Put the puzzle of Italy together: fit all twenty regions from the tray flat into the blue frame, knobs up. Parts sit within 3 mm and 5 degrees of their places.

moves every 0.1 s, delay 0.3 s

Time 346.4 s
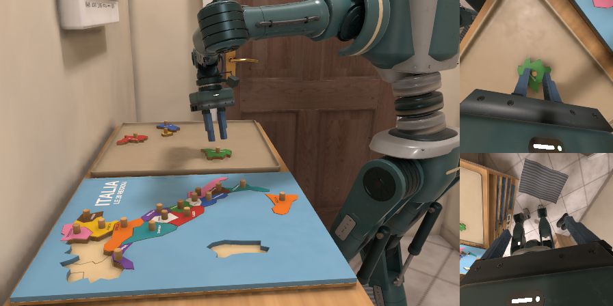C519 R593521606500600500580500559110e650499642 L494588516515597479417500444027e499514457

L501505501
L501506501
L500506500
L500506500
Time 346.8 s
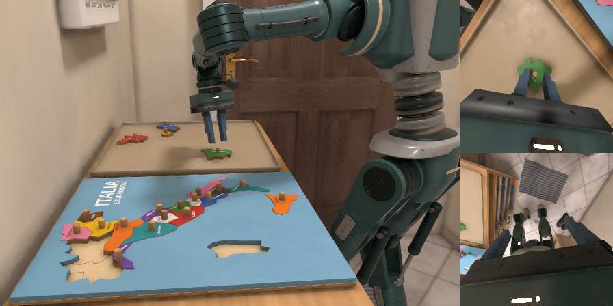C519 R593521606500600500580500559110e650499642 L494590517515597479417500444027e499515457

L500506501
L500506501
L500505500
L500505500
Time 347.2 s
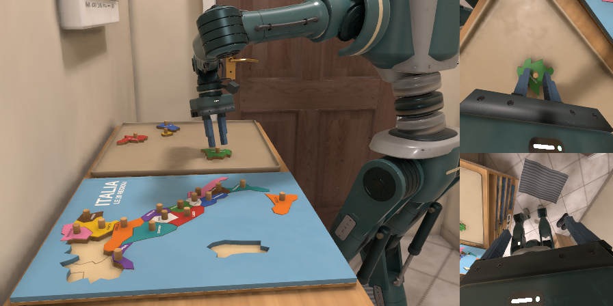C519 R593521606500600500580500559110e650499642 L494592517515597479417500444027e499517458

L500505500
L500505500
L500504500
hold
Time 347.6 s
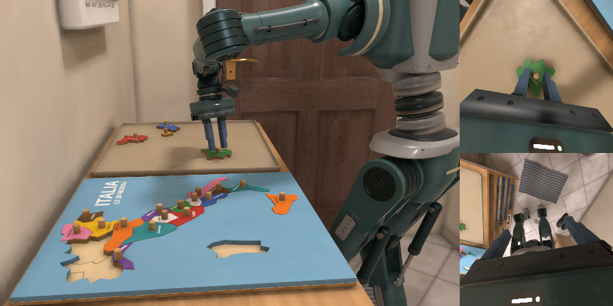C519 R593521606500600500580500559110e650499642 L494595517515597479417500444027e498518458

hold
hold
L500500500500500500473
hold
hold
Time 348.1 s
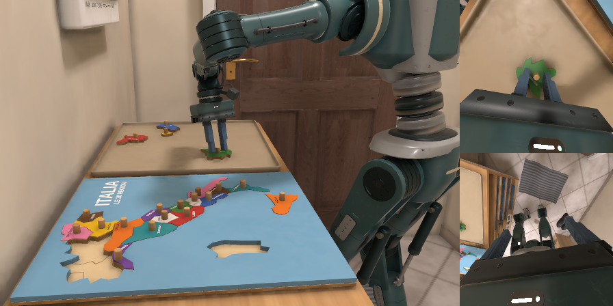C519 R593521606500600500580500559110e650499642 L494596517515597479417500444027e498518458

hold
hold
hold
hold
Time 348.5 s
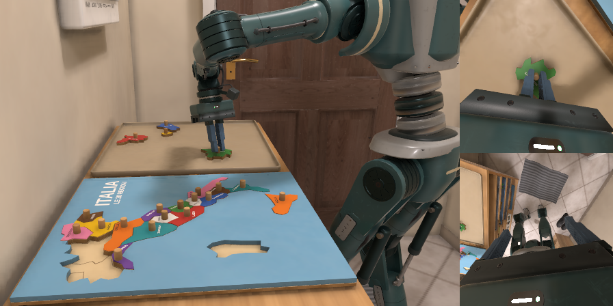C519 R593521606500600500580500559110e650499642 L494596517515597479417500444011e498518458

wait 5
L500491500
L499482498
L495474491
L492471482
L489475471500502500500
L486481464500505500500
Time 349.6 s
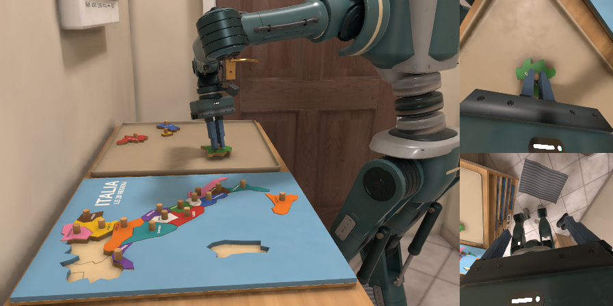C519 R593521606500600500580500559110e650499642 L494591516515597479417500444011e499513457

L486487461500510500500
L485490462500515500500e517465489
L484493462500518500500
L483495462500518500500
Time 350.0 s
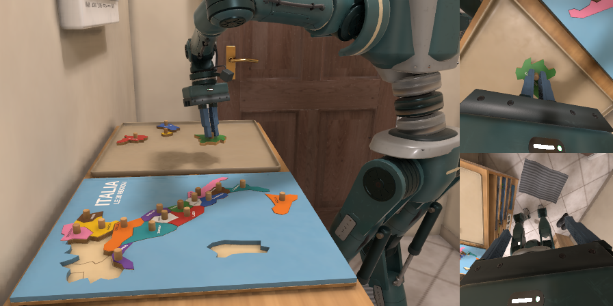C519 R593521606500600500580500559110e650499642 L489581504513597478415500448011e505494450

L484496462499518500500
L484496462499518500500
L484497462500518500500
L484497461500518500500
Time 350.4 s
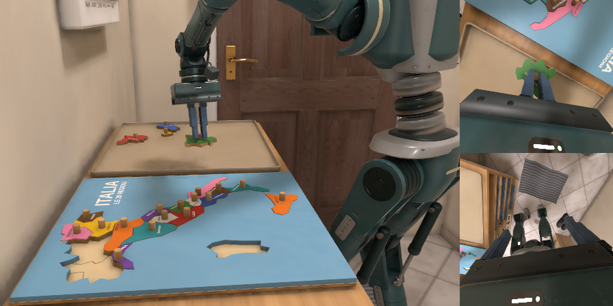C519 R593521606500600500580500559110e650499642 L483579489508597476405500468011e510485448

L484497461500518500500
L483497461500519500500
L483498461500519500500
L483499462500518501500
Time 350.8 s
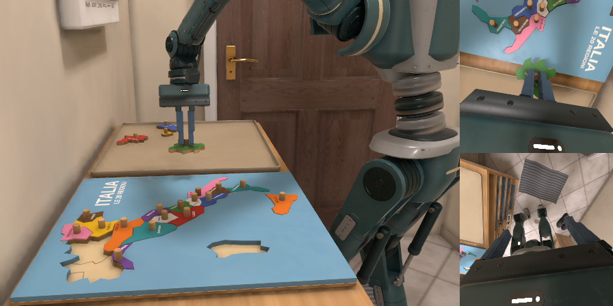C519 R593521606500600500580500559110e650499642 L477577473502597475400500493011e516477445

L483500463500518501500
L483499463499518500500
L483500463499518500500e508506491
L484501462500518500500
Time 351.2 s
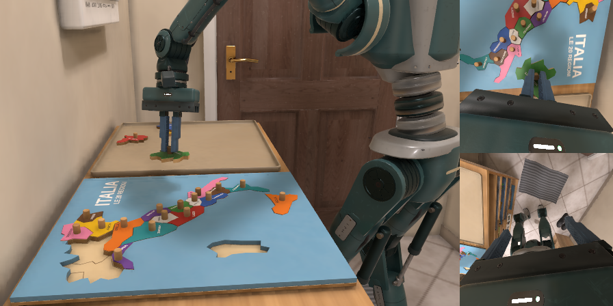C519 R593521606500600500580500559110e650499642 L469577455494597476403499523011e523473442

L484500462500519500500
L485500463499518500500
L485501463499518500500
L484503461500518500500
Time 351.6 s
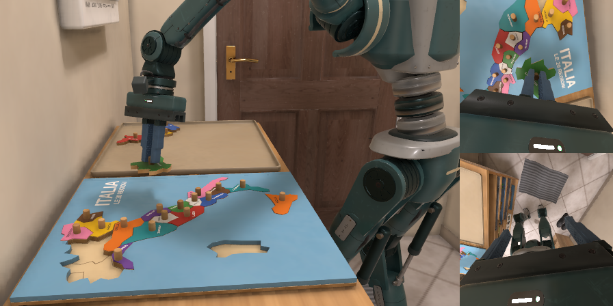C519 R593521606500600500580500559110e650499642 L462577438488597478412500548011e526476439

L483504460500515500500
L483505458500511500500
L483505457
L482507457
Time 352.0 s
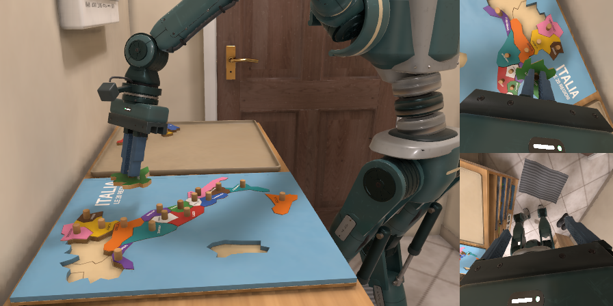C519 R593520606500600500580500559110e650499642 L455578422482597482427500569011e527483435

L484511460
L486515465
L491516478
L496516489
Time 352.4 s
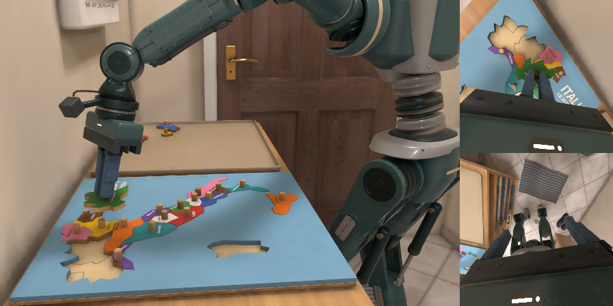C519 R593520606500600500580500559110e650499642 L448580404481597483432499573011e522496434

L499513496
L499508499
L500505500
L500504500
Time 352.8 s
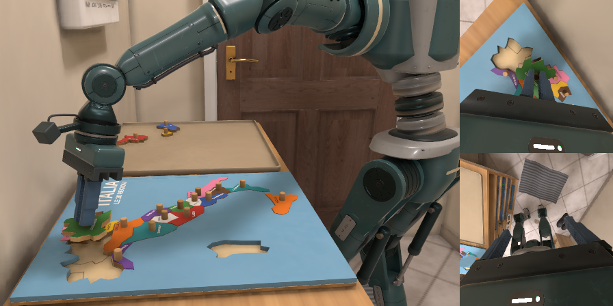C519 R593521606500600500580500559110e650499642 L445587396481597483432500574011e517504437

L500504500
L500503500
L500502500
hold
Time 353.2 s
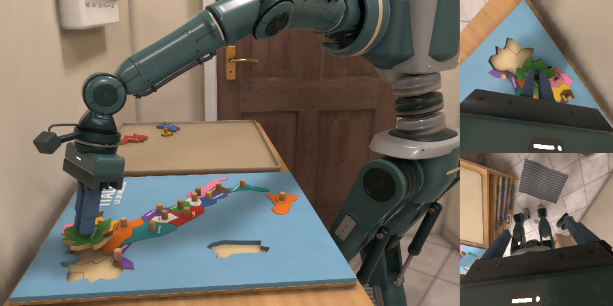C519 R593521606500600500580500559110e650499642 L445589396481597483432500574011e516505437

hold
hold
hold
hold
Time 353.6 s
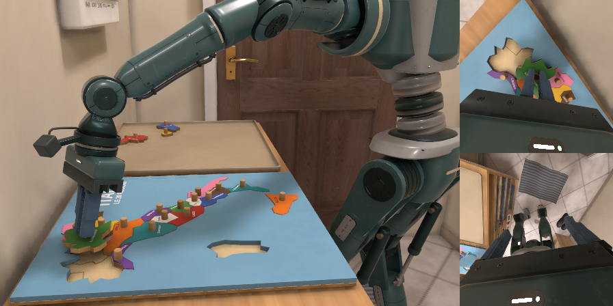C519 R593521606500600500580500559110e650499642 L445590396481597483432500574011e516506437

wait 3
L500501500
L500502500
L500502501
L500502501
L501503500
L500503499
L500503499
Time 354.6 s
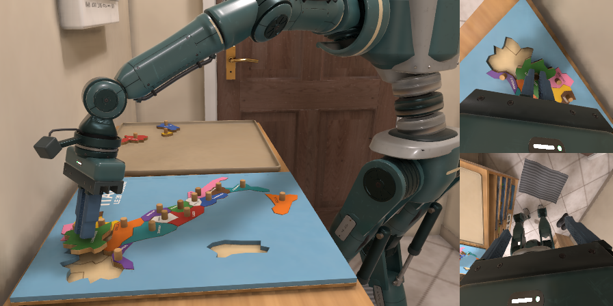C519 R593521606500600500580500559110e650499642 L445591396481597483432500573011e515506438

hold
hold
hold
hold
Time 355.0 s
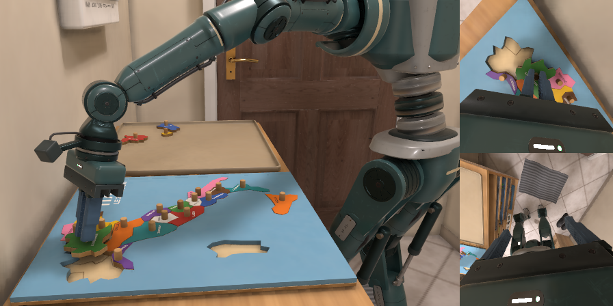C519 R593521606500600500580500559110e650499642 L445592396481597483432500574011e515507438

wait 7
L500501501
hold
hold
L500501500
L500502500
hold
L499501500
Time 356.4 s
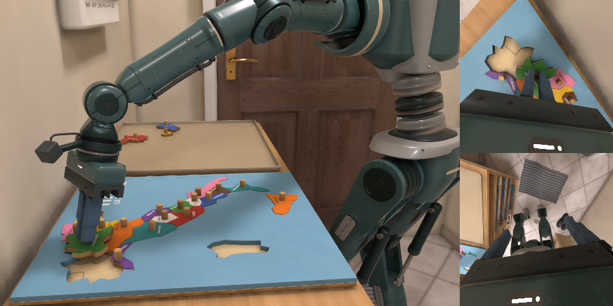C519 R593521606500600500580500559110e650499642 L445592396481597483432500573011e515507438

L500501500
L500502500
hold
L500501500
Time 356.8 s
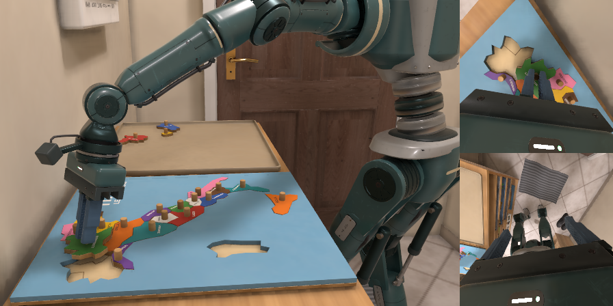C519 R593521606500600500580500559110e650499642 L445593396481597483432500574011e515507438

L500502500
hold
L500502500
L500502500
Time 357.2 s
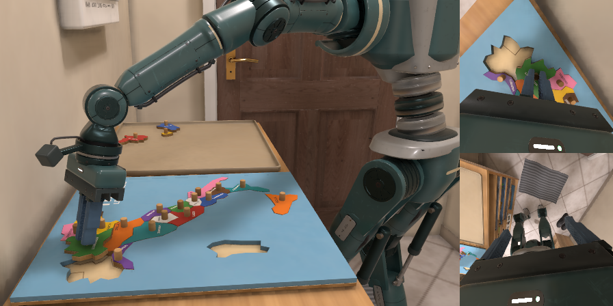C519 R593521606500600500580500559110e650499642 L445594396481597483432500573011e515508438

L500502501
hold
hold
L500501500
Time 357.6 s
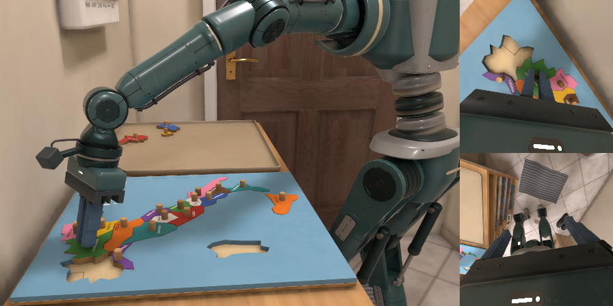C519 R593521606500600500580500559110e650499642 L445595396481597483432500573011e514508439

L500502500
L500500500
hold
hold
hold
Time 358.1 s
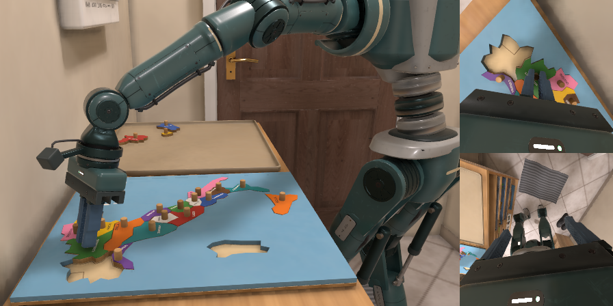C519 R593521606500600500580500559110e650499642 L445595396481597483432500573011e514508439

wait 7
L500500500500500500514
L500500500500500500508
hold
hold
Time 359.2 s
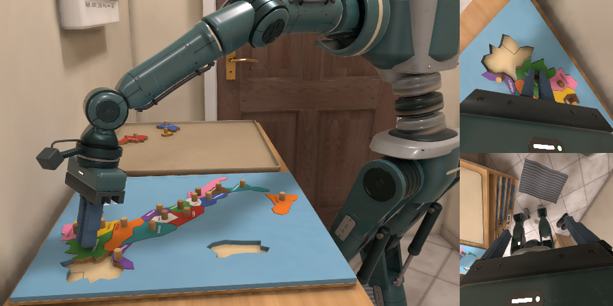C519 R593521606500600500580500559110e650499642 L445595396481597483432500573016e514508439

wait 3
L500498500
L500495500
L500491500
L500489500500500500504
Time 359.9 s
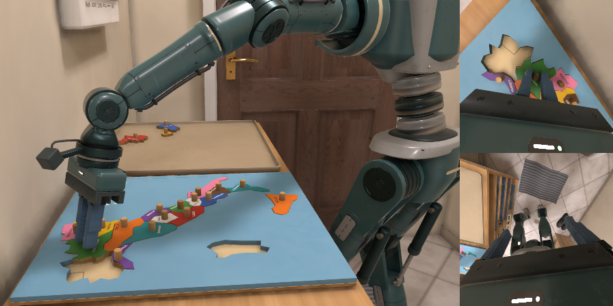C519 R593521606500600500580500559110e650499642 L445595396481597483432500574019e514508438

L500488500
L500487500500500500506
L501489499
L501492500
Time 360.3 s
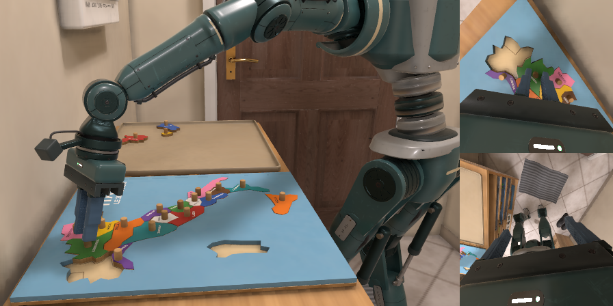C519 R593521606500600500580500559110e650499642 L445590396481597483432500574023e516505437

L500496500
hold
hold
hold
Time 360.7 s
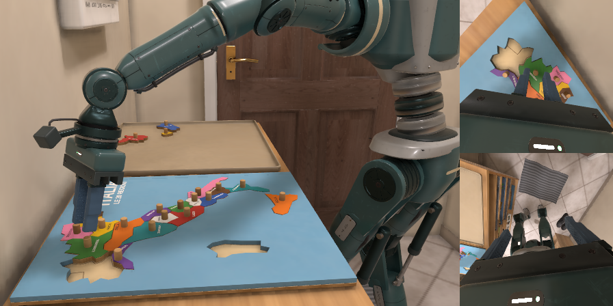C519 R593521606500600500580500559110e650499642 L445587396481597483432500574027e517503437

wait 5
L504494505
L507489511
L511485521
L512486531
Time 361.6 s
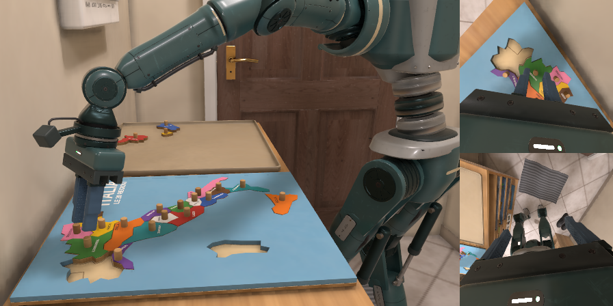C519 R593521606500600500580500559110e650499642 L445587396481597483432500573027e517503437

L512489540
L511493545
L510495546501498500500
L508496545501495499500
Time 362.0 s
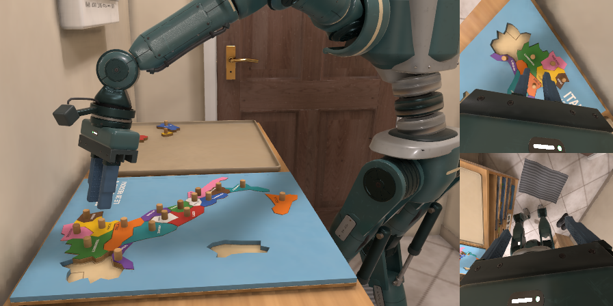C519 R593521606500600500580500559110e650499642 L450580409481597482432500573027e524489434

L507497541502489499500
L506498538502484498500
L505499536503482498500e493496507
L505501535503483498500
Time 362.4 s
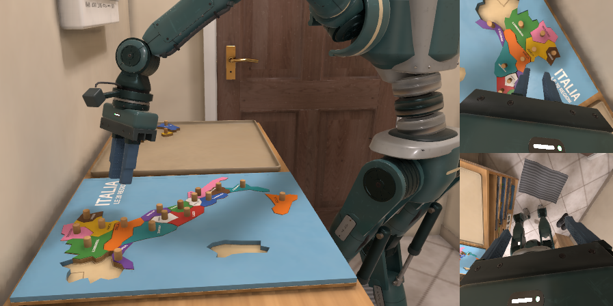C519 R593521606500600500580500559110e650499642 L454578428483597482427500568027e524481438

L505501536503483499500
L504501538503482499500
L504500538503482499500
L503500537503482498500
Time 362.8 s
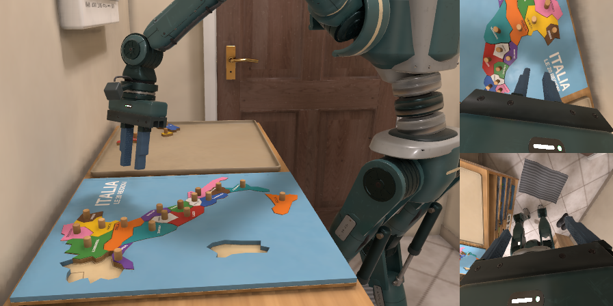C519 R593520606500600500580500559110e650499642 L456578443490598482412499547027e520479441

L502500538503482499500
L502500538503483499500
L502500538503483500500
L501501538504482500500
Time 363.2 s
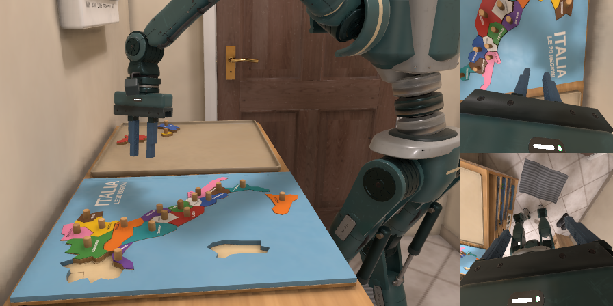C519 R593521606500600500580500559110e650499642 L457578459496599484403500522027e516480444

L500501538504482500500
L500501538503482500500
L500501537503483500500
L500501537503483500500
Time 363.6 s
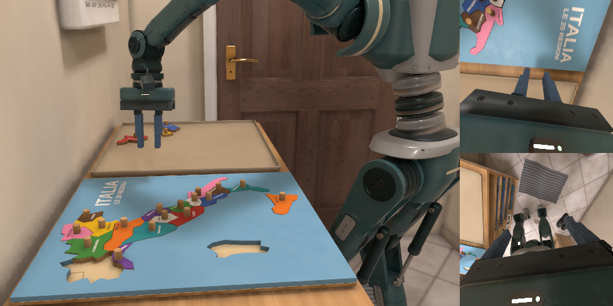C519 R593521606500600500580500559110e650499642 L457578475500599489400499497027e511484447

L499501537503482501500
L500501537503482501500
L499500538503482501500
L499500539503482501500
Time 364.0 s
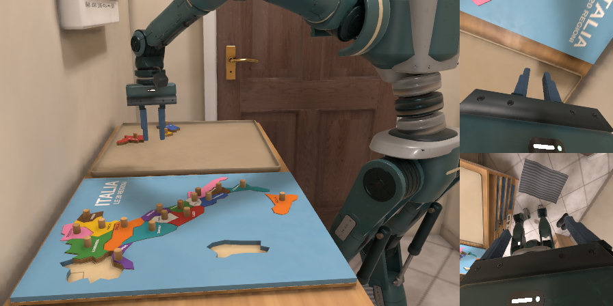C519 R593521606500600500580500559110e650499642 L457579491502600493404499471027e506491450

L499502538503483502500
L498503537503483502500
L498502537502482502500
L498501538502482502500
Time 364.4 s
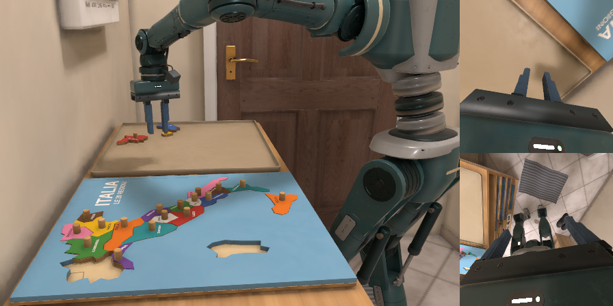C519 R593521606500600500580500559110e650499642 L457579507501600497415500448027e502502453

L498502538502483502500
L498502539503483502500
L498502539502482503500e492527527
L498501538502482503500
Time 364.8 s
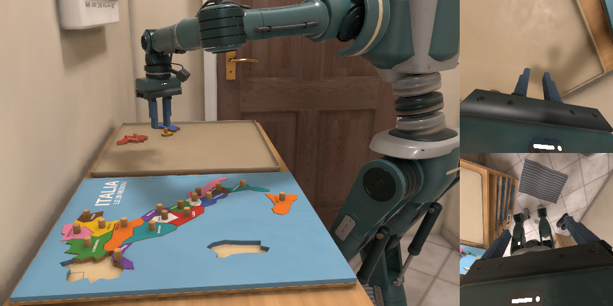C519 R593520606500600500580500559110e650499642 L456580523499600500431499428027e497518460

L498501537502482503500
L498503537501483503500
L497503537501483503500
L496503536501483503500
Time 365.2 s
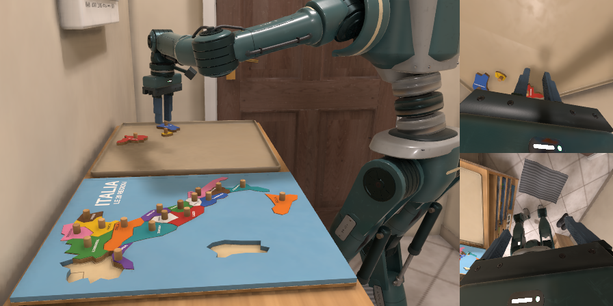C519 R593521606500600500580500559110e650499642 L455580539495600503452500412027e494529472

L496503536501482503500
L497503538501482503500
L496503537501483503500
L496503537501484503500
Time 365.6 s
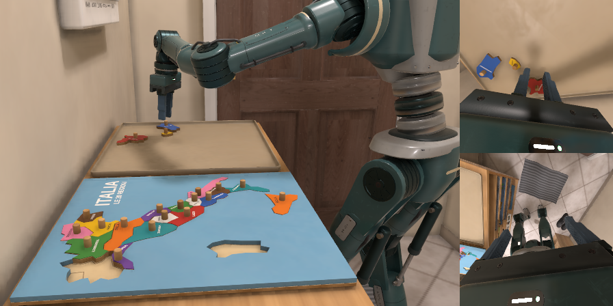C519 R593520606500600500580500559110e650499642 L453582555490600502476499403027e493536487

L496503540500487503500
L496504544500492502500
L496506543
L496507539
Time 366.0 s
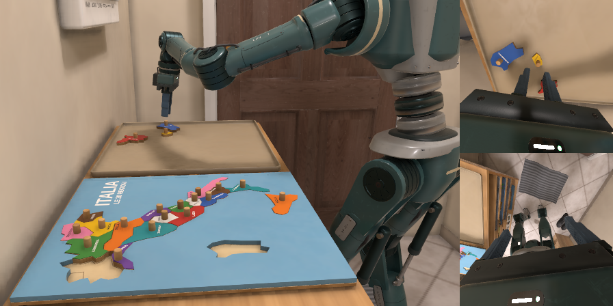C519 R593520606500600500580500559110e650499642 L452583571486599500499499400027e494538505

L497507530
L497507521
L498507511
L499507503
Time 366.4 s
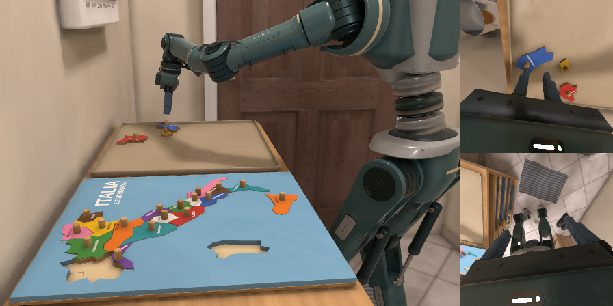C519 R593521606500600500580500559110e650499642 L450585586486599499502499400027e496537520

L500505500
L501504500
hold
hold
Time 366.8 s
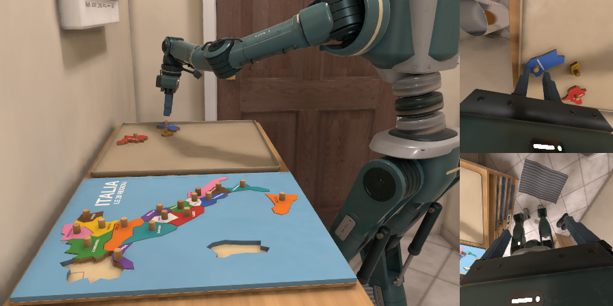C519 R593520606500600500580500559110e650499642 L450588590486599499502499400027e498536527

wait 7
L499501500500499500500
L498502500
L498503501
L498504501
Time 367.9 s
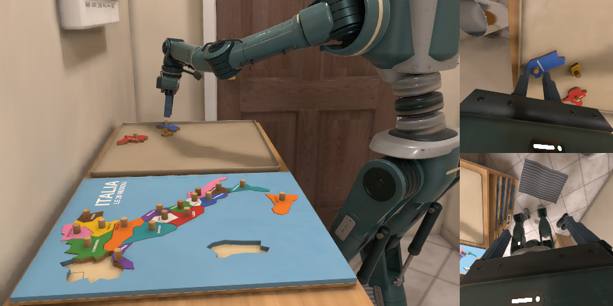C519 R593521606500600500580500559110e650499642 L450589590486599499502500400027e498536527

L498505500
L498505500
L499505500500499499500
L500505500
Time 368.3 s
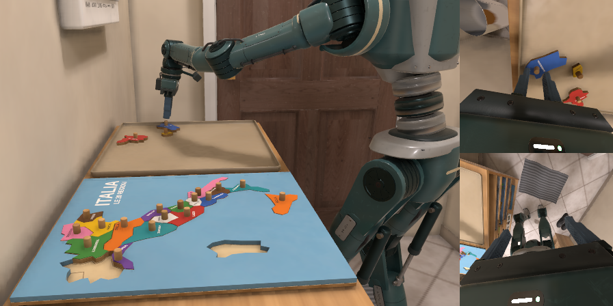C519 R593521606500600500580500559110e650499642 L449590590486599499503500400027e499536528

L500505500
L500506500
L500506500
L500506500
